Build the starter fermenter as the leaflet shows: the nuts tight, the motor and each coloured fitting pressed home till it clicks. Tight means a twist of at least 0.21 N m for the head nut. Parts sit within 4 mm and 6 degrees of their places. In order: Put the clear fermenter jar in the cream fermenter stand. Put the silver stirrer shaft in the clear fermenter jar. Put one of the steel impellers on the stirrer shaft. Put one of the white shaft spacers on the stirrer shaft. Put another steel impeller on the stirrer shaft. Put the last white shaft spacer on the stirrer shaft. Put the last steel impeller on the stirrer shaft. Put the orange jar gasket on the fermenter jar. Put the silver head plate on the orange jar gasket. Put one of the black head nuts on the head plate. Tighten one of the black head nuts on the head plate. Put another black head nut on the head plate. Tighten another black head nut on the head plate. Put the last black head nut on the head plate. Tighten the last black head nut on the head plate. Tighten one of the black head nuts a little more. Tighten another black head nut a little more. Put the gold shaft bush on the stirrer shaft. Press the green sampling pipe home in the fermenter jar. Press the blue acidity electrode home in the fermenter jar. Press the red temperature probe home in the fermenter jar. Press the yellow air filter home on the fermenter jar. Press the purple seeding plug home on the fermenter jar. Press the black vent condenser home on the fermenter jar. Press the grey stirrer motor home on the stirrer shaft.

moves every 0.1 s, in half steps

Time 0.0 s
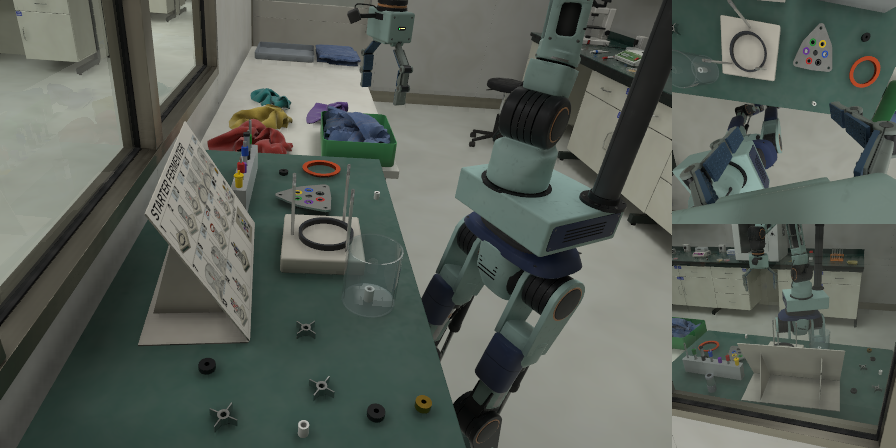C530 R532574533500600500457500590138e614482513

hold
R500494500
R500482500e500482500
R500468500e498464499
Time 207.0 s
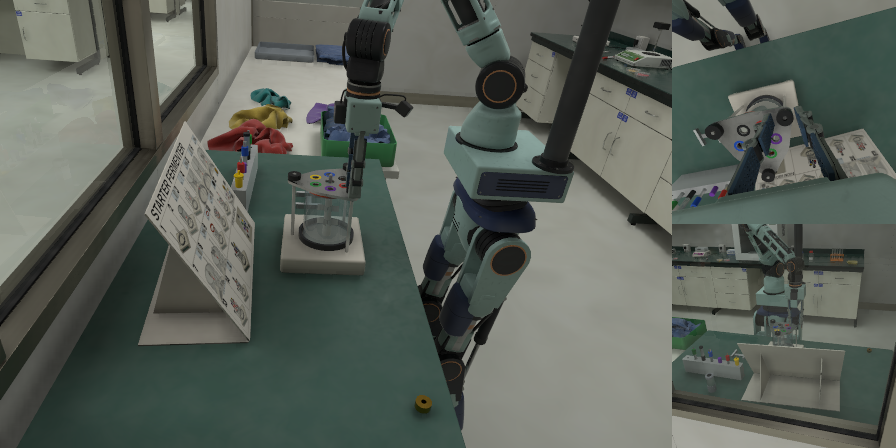C530 R517606481500600500517500401038e548490549

R500500500500436500500
R500500500500478500500
hold
hold
R501500498
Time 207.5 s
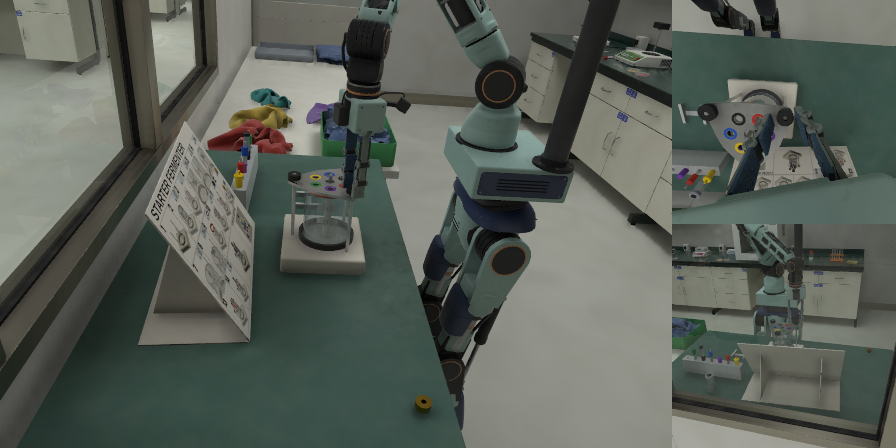C530 R517606481500600500535500406038e545493552

R501500498500500500462
R501500498500504500500
R500500500500514500500
R502500501500552500500
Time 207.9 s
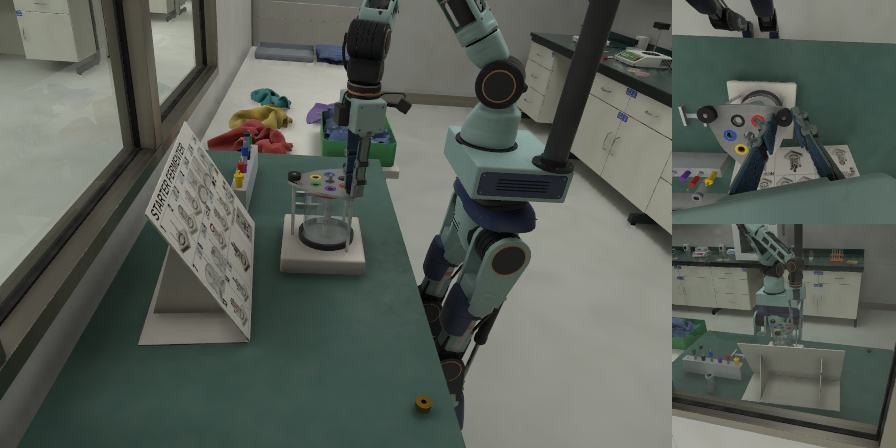C530 R517606481500600500531500405027e546492551

R500502503500590500500
R500502503500606500500
R500502503500612500500e528478468
R499502502501610498500
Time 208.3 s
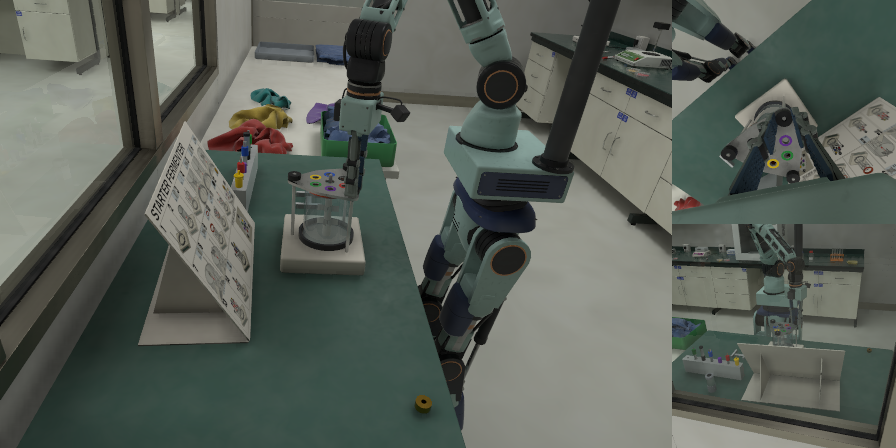C530 R517606481500600500459500409026e552487545

R498502503501612498500
R498502503500610500500
R499502502502612501500
R499502502503612500500
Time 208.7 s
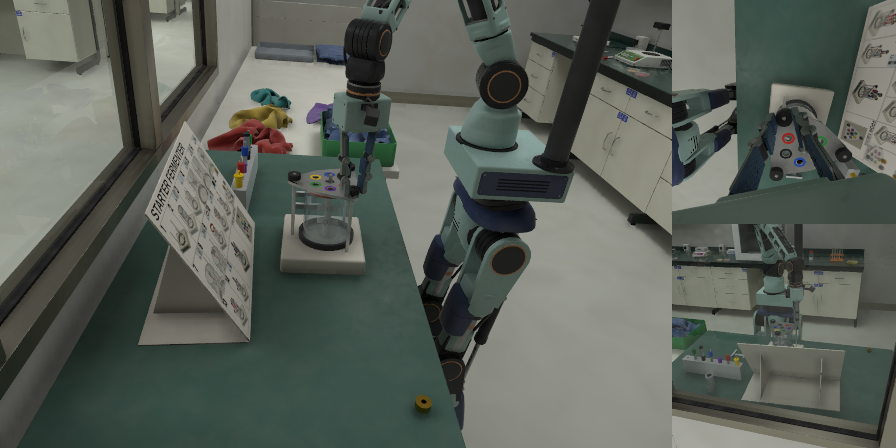C530 R517607481500600499405500469026e557483538

R499500502502612501500
R500502503500610500500
R499502504500612500500
R500502503501610498500
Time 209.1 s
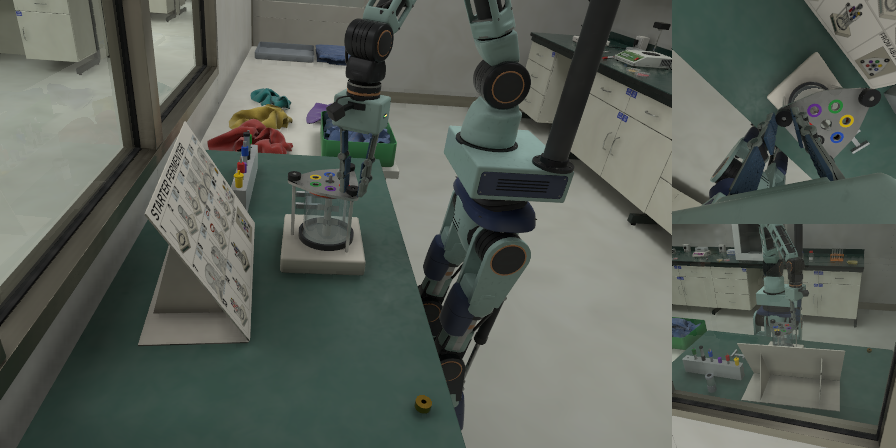C530 R517607481500600499413500550026e562481532

R500502503501610498500
R500502503501610498500
R500502503500612500500
R502502504500610500500
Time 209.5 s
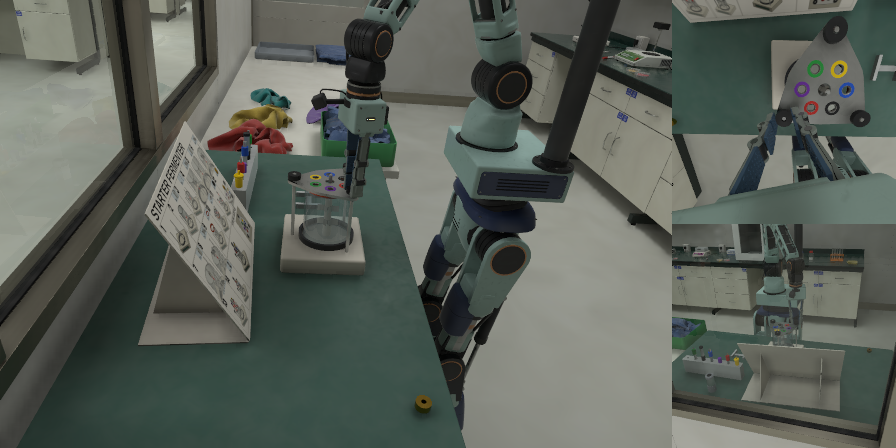C530 R517607481500600499479500598026e565480528

R502500504501610498500
R502500501501610498500e507500490
R502500501500610500500
R502500501500610500500
